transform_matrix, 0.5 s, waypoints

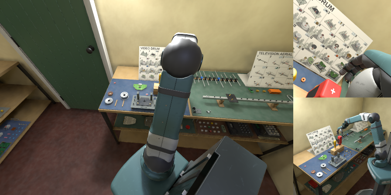R 377 -502 247, 0 0 -100, 51 -86 0, 68, tips 15 5 125, 21 88 125, 4 88 125. Base. Head -43 49. Camera -3 120 735, 49 -45 -75, -68 -73 0
matrix: 0.860 0.510 0.002 0.377 0.510 -0.860 -0.001 -0.502 0.001 0.002 -1.000 0.247; gripper: 0.068; thumb: 0.015 0.005 0.125; index: 0.021 0.088 0.125; middle: 0.004 0.088 0.125
base: 0.000 0.000 0.000
head: -0.748 0.847

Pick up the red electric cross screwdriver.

matrix: 0.857 0.516 0.002 0.379 0.516 -0.857 0.000 -0.500 0.002 0.001 -1.000 0.189; gripper: 0.069; thumb: 0.015 0.005 0.124
